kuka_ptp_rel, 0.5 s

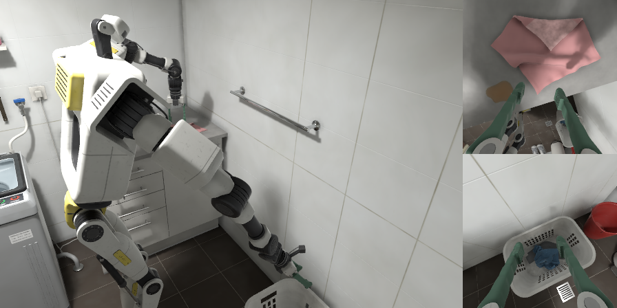R joints 59 32 -120 39 6 -17 -52, 589 -527 644, 62 -18 -77, -29 -96 0, 74. L joints 110 52 -123 68 -63 13 -12, 552 575 962, 0 0 -100, 86 -50 0, 68. Torso joints 553. Camera -217 -1198 1776, 48 73 -48, 84 -54 1

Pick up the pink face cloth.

R: PTP_REL {A1 0.01, A2 0.08, A3 -0.01, A4 0.14, A5 0.07, A6 -0.06, A7 -0.02}
L: PTP_REL {A1 -9.59, A2 -3.87, A3 0.73, A4 -8.05, A5 6.94, A6 1.35, A7 -1.32}
